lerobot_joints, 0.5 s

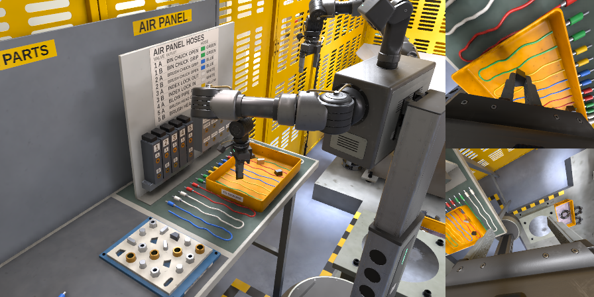R joints 129 36 -132 86 -75 32 132, 565 -387 366, 0 0 -100, 0 -100 0, 110. L joints 88 33 -113 114 -68 -11 48, 442 228 93, 0 -1 -100, 86 -51 1, 19. Torso joints 855. Base. Camera -390 1188 936, 60 -62 -50, -71 -70 2
{"right_j1.pos": 128.8, "right_j2.pos": 36.0, "right_j3.pos": -132.5, "right_j4.pos": 85.6, "right_j5.pos": -75.3, "right_j6.pos": 31.7, "right_j7.pos": 132.1, "right_grip.pos": 100, "left_j1.pos": 88.3, "left_j2.pos": 33.0, "left_j3.pos": -113.5, "left_j4.pos": 114.2, "left_j5.pos": -67.7, "left_j6.pos": -11.1, "left_j7.pos": 48.4, "left_grip.pos": 17, "t1.pos": 855.4, "forward.pos": 0.0, "left.pos": 0.0, "turn_left.pos": 0.0}

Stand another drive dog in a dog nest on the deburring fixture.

{"right_j1.pos": 129.0, "right_j2.pos": 35.9, "right_j3.pos": -132.5, "right_j4.pos": 85.6, "right_j5.pos": -75.5, "right_j6.pos": 31.8, "right_j7.pos": 132.1, "right_grip.pos": 100, "left_j1.pos": 90.3, "left_j2.pos": 52.2, "left_j3.pos": -115.0, "left_j4.pos": 113.0, "left_j5.pos": -66.8, "left_j6.pos": -9.1, "left_j7.pos": 50.0, "left_grip.pos": 0, "t1.pos": 853.6, "forward.pos": -0.1, "left.pos": 0.1, "turn_left.pos": 0.0}
